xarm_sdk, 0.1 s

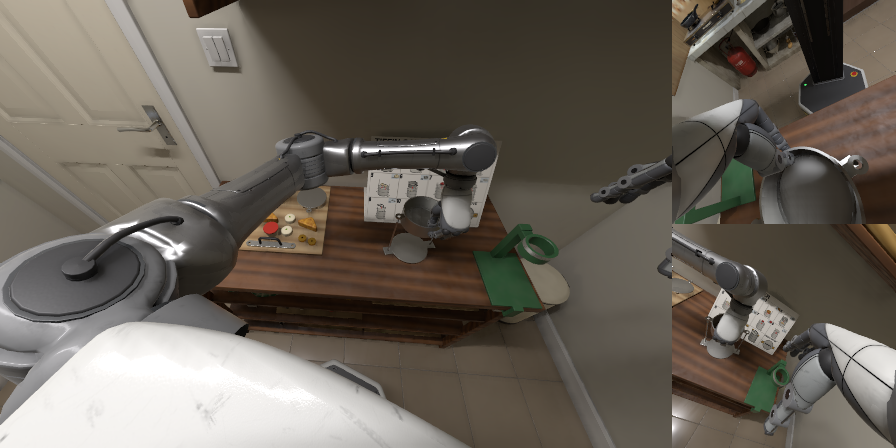R 463 -252 422, 0 0 -100, 97 25 0, 104, tips 9 -10 133, 25 112 135, 7 113 135, -11 113 131. L 562 -48 176, 22 15 -96, 83 50 26, 0, tips 17 -42 134, 18 -55 135, 7 -49 68, -12 -47 60. Base. Head 25 51. Camera 125 30 661, 57 27 -78, 43 -90 0
right.set_servo_cartesian([463.4, -252.1, 422.3, -179.8, -0.1, 104.7])
right.set_gripper_position(850)
right.move_thumb(8.8, -9.9, 133.1)
right.move_index(24.9, 112.3, 134.9)
right.move_middle(6.5, 112.7, 135.3)
right.move_ring(-11.4, 113.1, 131.3)
left.set_servo_cartesian([562.4, -47.5, 176.0, 164.7, -0.8, 121.3])
left.set_gripper_position(0)
left.move_thumb(17.1, -41.9, 133.8)
left.move_index(18.1, -54.8, 135.0)
left.move_middle(6.9, -48.8, 67.6)
left.move_ring(-11.5, -46.6, 60.4)
base.move(0.0, 0.0, 0.0)
head.move(25.2, 51.0)

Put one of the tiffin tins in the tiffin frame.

right.set_servo_cartesian([463.3, -252.0, 422.4, -179.8, 0.0, 104.7])
right.move_index(24.9, 112.2, 134.9)
right.move_ring(-11.4, 113.0, 131.4)
left.set_servo_cartesian([562.4, -48.4, 167.0, 164.3, -1.0, 121.1])
left.move_thumb(21.1, -69.6, 121.6)
left.move_index(23.2, -31.6, 123.7)
left.move_middle(6.9, -48.9, 67.5)
left.move_ring(-11.5, -46.6, 60.5)
base.move(0.3, -0.1, 0.0)
